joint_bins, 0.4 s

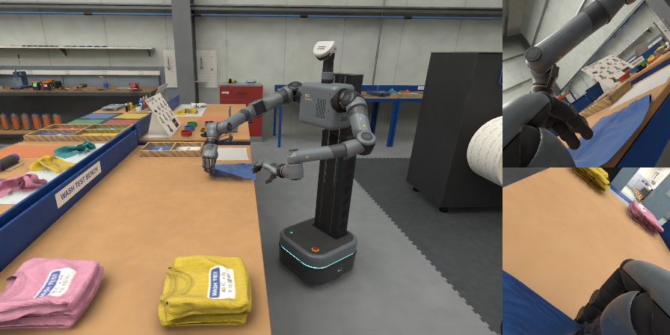R joints 69 21 -59 41 84 -45 -23, 768 -53 44, 4 4 -100, 69 72 5, 0, tips 15 45 123, 24 52 125, 6 52 126, -13 48 121. L joints 30 51 -37 84 136 -51 -83, 572 116 32, 12 -63 -77, -23 74 -64, 59, tips 16 -9 124, 27 -84 124, 6 -84 124, -16 -85 121. Torso joints 649. Base. Camera 1422 1278 606, -52 -78 -35, -83 55 1

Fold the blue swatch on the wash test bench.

128 127 128 127 129 128 127 0 128 128 128 128 128 128 128 128 128 128 128 128 140 118 116 119 110 146 139 182 128 131 128 129 125 128 128 125 128 127 125 128 128 128 128 128
